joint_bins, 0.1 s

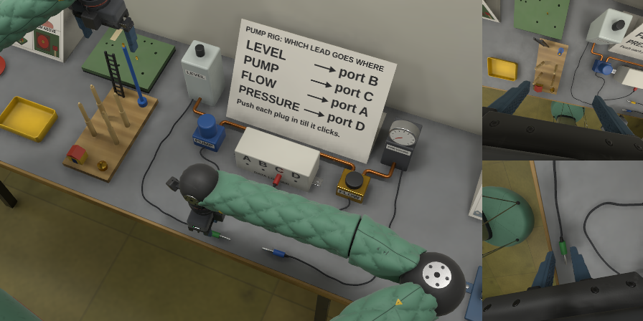R joints 95 39 -93 129 -87 88 -4, 558 -55 55, 0 0 -100, 100 8 0, 28. L joints 102 45 -72 93 -79 116 -128, 782 266 354, 0 0 -100, 0 -100 0, 110. Torso joints 475. Camera 55 -444 1411, 44 25 -86, 40 -92 -6

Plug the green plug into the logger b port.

127 128 127 128 126 127 130 64 128 128 128 128 128 128 128 255 128
